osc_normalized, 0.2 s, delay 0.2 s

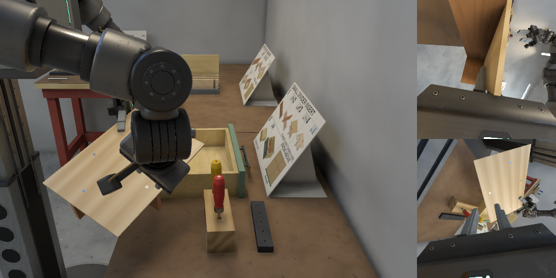R 443 -428 1128, -22 68 -70, -78 31 55, 36. L 303 -102 1079, 12 -92 -37, 2 -37 93, 5. Base. Camera 560 -994 1469, -1 91 -42, 100 2 0

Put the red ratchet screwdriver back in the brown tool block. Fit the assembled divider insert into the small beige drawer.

[-0.032, -0.022, -0.005, 0.064, 0.051, -0.034, 0.35, 0.041, 0.032, 0.179, 0.290, -0.127, -0.217, 1.00, 0.000, 0.000, 0.000]
